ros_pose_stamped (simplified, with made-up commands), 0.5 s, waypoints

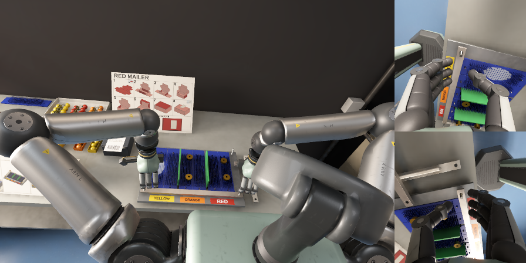R 403 -92 88, -3 -1 -100, -99 11 3, 30, tips 0 -25 145, 23 23 147, 0 23 147, -23 23 147. L 403 286 83, -4 -1 -100, 99 15 -4, 31, tips 0 25 145, 23 -23 147, 0 -23 147, -23 -23 147. Base. Camera -81 181 806, 73 -8 -68, 0 -99 11
right_pose: {position: {x: 0.4030, y: -0.0923, z: 0.0880}, orientation: {x: 0.665, y: -0.746, z: -0.006, w: 0.015}}
right_gripper: {position: 0.0304}
right_thumb: {thumb_x: 0.0000, thumb_y: -0.0247, thumb_z: 0.1446}
right_index: {index_x: 0.0230, index_y: 0.0232, index_z: 0.1468}
right_middle: {middle_x: 0.0000, middle_y: 0.0235, middle_z: 0.1468}
right_ring: {ring_x: -0.0230, ring_y: 0.0233, ring_z: 0.1467}
left_pose: {position: {x: 0.4026, y: 0.2860, z: 0.0833}, orientation: {x: -0.651, y: -0.759, z: 0.017, w: 0.011}}
left_gripper: {position: 0.0309}
left_thumb: {thumb_x: 0.0000, thumb_y: 0.0251, thumb_z: 0.1449}
left_index: {index_x: 0.0230, index_y: -0.0231, index_z: 0.1469}
left_middle: {middle_x: 0.0000, middle_y: -0.0235, middle_z: 0.1468}
left_ring: {ring_x: -0.0230, ring_y: -0.0233, ring_z: 0.1467}
base: {forward: 0.0000, left: 0.0000, turn_left: 0.000}

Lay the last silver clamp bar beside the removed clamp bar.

right_pose: {position: {x: 0.3982, y: -0.0782, z: 0.0704}, orientation: {x: 0.709, y: -0.705, z: -0.009, w: 0.016}}
right_gripper: {position: 0.0301}
right_thumb: {thumb_x: 0.0000, thumb_y: -0.0246, thumb_z: 0.1446}
right_index: {index_x: 0.0230, index_y: 0.0233, index_z: 0.1468}
right_middle: {middle_x: 0.0000, middle_y: 0.0237, middle_z: 0.1467}
left_pose: {position: {x: 0.3970, y: 0.3029, z: 0.0693}, orientation: {x: -0.701, y: -0.713, z: 0.014, w: 0.017}}
left_gripper: {position: 0.0311}
left_thumb: {thumb_x: 0.0000, thumb_y: 0.0259, thumb_z: 0.1450}
left_index: {index_x: 0.0230, index_y: -0.0232, index_z: 0.1468}
left_middle: {middle_x: 0.0000, middle_y: -0.0236, middle_z: 0.1467}
left_ring: {ring_x: -0.0230, ring_y: -0.0234, ring_z: 0.1467}
